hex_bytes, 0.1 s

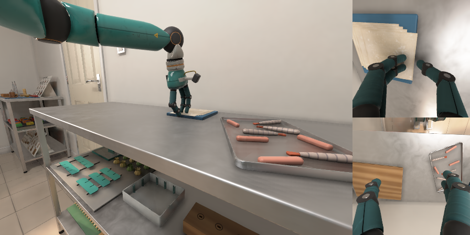R 359 -154 107, 0 100 0, -87 0 50, 126, tips 0 -75 146, 12 74 147, -12 74 147. L 19 83 514, 14 97 20, -54 24 -80, 21, tips 0 20 146, 12 -18 146, -12 -18 146. Base. Head 30 12. Camera 959, 0 21 98, 100 0 0

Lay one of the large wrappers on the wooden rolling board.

80080080080080080000080080080080080080080080080080481A7FD800800800D54800800800800800800800800800800800800800800
